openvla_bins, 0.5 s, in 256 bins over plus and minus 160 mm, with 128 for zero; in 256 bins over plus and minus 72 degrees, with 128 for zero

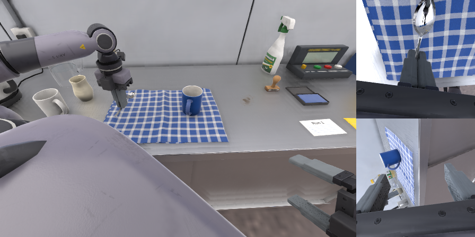R 254 135 322, -31 -21 93, 17 95 28, 94. L -198 -55 537, 0 73 68, 97 17 -19, 5. Head 42 43. Camera 410, 0 -73 -68

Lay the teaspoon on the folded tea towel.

128 128 128 128 128 128 254 153 147 160 128 119 120 0 128 128
